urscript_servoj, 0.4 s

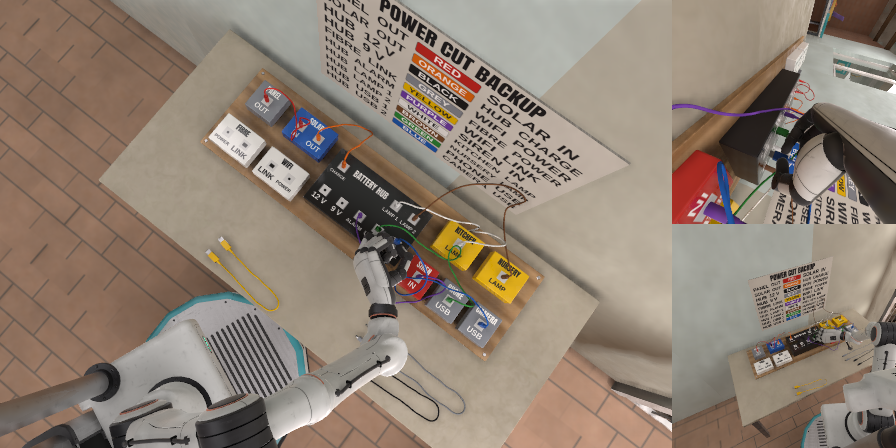R joints 13 37 109 -63 -74 -20, 729 86 111, 88 28 -40, -31 95 -2, 1, tips 25 50 155, 26 81 157, 9 64 91, -14 60 82, -31 58 74. Torso joints 487. Base. Camera 529 49 1277, 7 13 -99, 86 -51 0
servoj([0.2183, 0.6441, 1.9071, -1.1063, -1.2946, -0.3434])
rq_move(252)
set_thumb([0.025, 0.050, 0.155])
set_index([0.026, 0.081, 0.157])
set_middle([0.009, 0.064, 0.091])
set_ring([-0.014, 0.060, 0.082])
set_little([-0.031, 0.058, 0.074])
set_torso([0.487])
set_base([0.000, 0.000, 0.0000])

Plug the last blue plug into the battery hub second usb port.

servoj([0.2125, 0.6401, 1.9230, -1.0882, -1.2719, -0.3719])
rq_move(255)
set_thumb([0.025, 0.054, 0.153])
set_index([0.027, 0.075, 0.154])
set_middle([0.009, 0.063, 0.092])
set_ring([-0.014, 0.060, 0.081])
set_little([-0.030, 0.058, 0.075])
